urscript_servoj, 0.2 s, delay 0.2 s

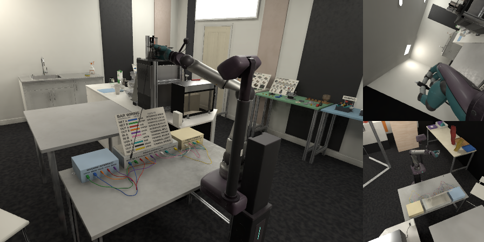R joints 63 12 101 69 124 -11 -38, 547 239 859, 41 85 32, 90 -43 0, 1, tips 18 34 106, 19 56 108, 7 45 62, -10 43 56, -22 42 50. Torso joints 704. Base. Camera -608 924 901, 73 -59 -34, -62 -79 4
servoj([1.0923, 0.2058, 1.7596, 1.1995, 2.1702, -0.1843, -0.6608])
rq_move(252)
set_thumb([0.018, 0.034, 0.106])
set_index([0.019, 0.056, 0.108])
set_middle([0.007, 0.045, 0.062])
set_ring([-0.010, 0.043, 0.056])
set_little([-0.022, 0.042, 0.050])
set_torso([0.704])
set_base([0.000, 0.000, 0.0000])

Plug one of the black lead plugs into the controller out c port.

servoj([1.3231, 0.5089, 2.0541, 1.3306, 2.0383, -0.2234, -0.8186])
rq_move(255)
set_thumb([0.018, 0.040, 0.104])
set_index([0.020, 0.049, 0.103])
set_ring([-0.010, 0.044, 0.055])
set_base([0.000, 0.000, 0.0005])
